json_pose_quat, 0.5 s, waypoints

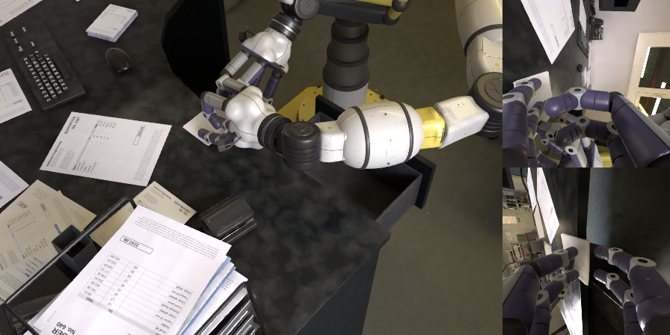R 602 -174 733, 75 -32 -58, -53 23 -81, 34, tips 29 -29 235, 29 30 235, -29 30 235, -29 -30 235. L 689 -213 856, -39 -90 -18, -7 -16 98, 48, tips 29 -40 151, 29 -113 236, -29 -113 236, -29 -34 156. Camera 1645 353 1938, -56 -26 -78, -36 93 -6
{"right": {"position": [0.602, -0.174, 0.733], "rotation": [0.252, -0.488, 0.742, -0.383], "gripper": 0.034, "thumb": [0.029, -0.029, 0.235], "index": [0.029, 0.030, 0.235], "middle": [-0.029, 0.030, 0.235], "ring": [-0.029, -0.030, 0.235]}, "left": {"position": [0.689, -0.213, 0.856], "rotation": [0.628, 0.752, -0.155, -0.129], "gripper": 0.048, "thumb": [0.029, -0.040, 0.151], "index": [0.029, -0.113, 0.236], "middle": [-0.029, -0.113, 0.236], "ring": [-0.029, -0.034, 0.156]}}

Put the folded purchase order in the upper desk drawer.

{"right": {"position": [0.602, -0.174, 0.736], "rotation": [0.253, -0.488, 0.742, -0.384], "gripper": 0.016, "thumb": [0.029, -0.019, 0.235], "index": [0.029, 0.021, 0.235], "middle": [-0.029, 0.021, 0.235], "ring": [-0.029, -0.018, 0.235]}, "left": {"position": [0.688, -0.214, 0.853], "rotation": [0.627, 0.752, -0.153, -0.132], "gripper": 0.052, "index": [0.029, -0.117, 0.235], "middle": [-0.029, -0.117, 0.235]}}
